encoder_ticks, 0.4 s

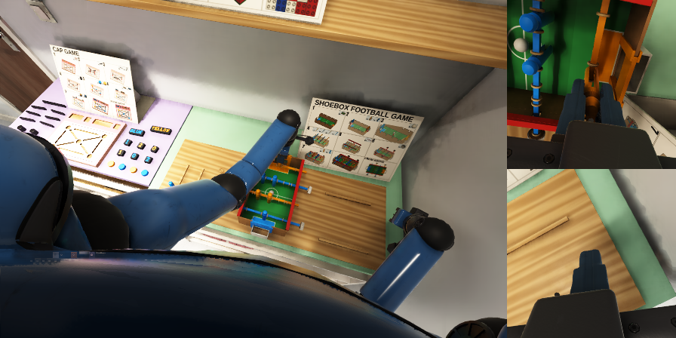R joints 28 -11 121 5 -80 -10, 429 -383 196, 47 -16 -87, -31 -95 1, 0. L joints -19 31 59 0 -91 108, 589 44 131, -1 0 -100, 100 -2 -1, 17. Torso joints 816. Base. Camera 93 18 923, 46 13 -88, 28 -96 0
2371,1919,3427,2104,1134,1933,0,1837,2404,2721,2051,1016,3271,17,816,0,0,2048

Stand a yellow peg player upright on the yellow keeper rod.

2371,1919,3427,2104,1134,1933,0,1838,2424,2608,2051,1109,3270,0,816,0,0,2048
